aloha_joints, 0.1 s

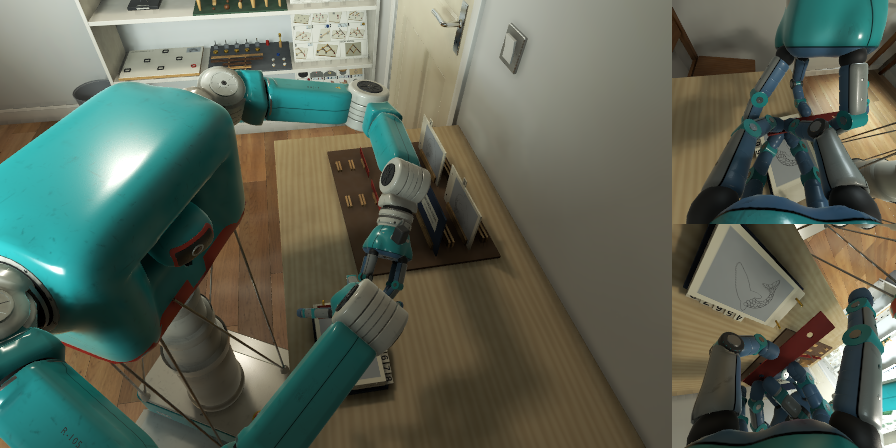R joints 75 34 -52 93 103 -83 -44, 428 -9 929, -24 50 -83, -34 76 55, 17, tips 0 -16 111, 84 0 118, 0 14 112, -80 0 120. L joints 67 49 -57 104 107 -45 115, 461 15 937, 2 -84 -54, -51 -47 72, 4, tips 0 8 123, 9 0 123, 0 -9 123, -9 0 124. Torso joints 361. Base. Camera 526 -369 1549, -22 64 -74, 94 33 0
[1.173, 0.857, -1.003, 1.824, 1.874, -0.778, 2.003, 0.03, 0.000, 0.008, 0.123, 0.009, 0.000, 0.123, 0.000, -0.009, 0.123, -0.009, 0.000, 0.124, 1.304, 0.598, -0.903, 1.621, 1.792, -1.444, -0.771, 0.13, 0.000, -0.016, 0.111, 0.084, 0.000, 0.118, 0.000, 0.014, 0.112, -0.080, 0.000, 0.120, 0.361, 0.000, 0.000, 0.000]

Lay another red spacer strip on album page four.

[1.173, 0.857, -1.003, 1.824, 1.873, -0.778, 2.004, 0.08, 0.000, 0.011, 0.122, 0.011, 0.000, 0.122, 0.000, -0.012, 0.122, -0.011, 0.000, 0.123, 1.304, 0.597, -0.903, 1.620, 1.792, -1.444, -0.771, 0.01, 0.000, -0.010, 0.108, 0.081, 0.000, 0.120, 0.000, 0.004, 0.105, -0.076, 0.000, 0.122, 0.361, 0.000, 0.000, 0.000]
